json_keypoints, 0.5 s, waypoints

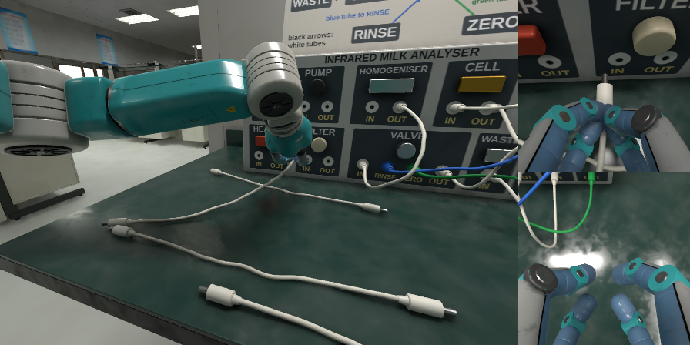R 448 -368 230, 57 0 -82, -57 -71 -40, 22, tips 0 -18 123, 18 0 123, 0 18 123, -18 0 123. L 612 102 77, 78 -3 -62, 41 -72 55, 0, tips 0 3 122, 6 0 123, 0 -9 122, -10 0 122. Base. Head 19 19. Camera 166 30 191, 89 31 -33, 32 -95 0
{"right": {"points": [379.6, -368.7, 328.2, 460.5, -353.5, 238.4, 436.4, -383.5, 221.4], "thumb": [0.0, -17.8, 123.1], "index": [18.0, 0.0, 122.8], "middle": [0.0, 17.8, 123.0], "ring": [-17.9, 0.0, 123.1]}, "left": {"points": [518.3, 105.3, 151.6, 616.6, 95.0, 82.7, 608.3, 109.5, 71.7], "thumb": [0.0, 3.5, 121.8], "index": [5.8, 0.0, 122.9], "middle": [0.0, -9.0, 121.8], "ring": [-9.7, 0.0, 122.0]}, "base": [0.0, 0.0, 0.000], "head": [0.331, 0.331]}

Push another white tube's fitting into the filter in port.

{"right": {"points": [379.4, -368.5, 328.3, 460.5, -353.1, 238.6, 436.0, -383.5, 221.4], "index": [18.1, 0.0, 122.8], "middle": [0.0, 17.7, 123.0], "ring": [-17.6, 0.0, 123.0]}, "left": {"points": [535.7, 81.1, 134.6, 634.8, 76.8, 66.5, 625.8, 90.8, 55.4], "thumb": [0.0, -16.1, 107.0], "index": [-24.1, 0.0, 97.0], "middle": [0.0, 18.5, 99.9], "ring": [18.1, 0.0, 100.1]}}
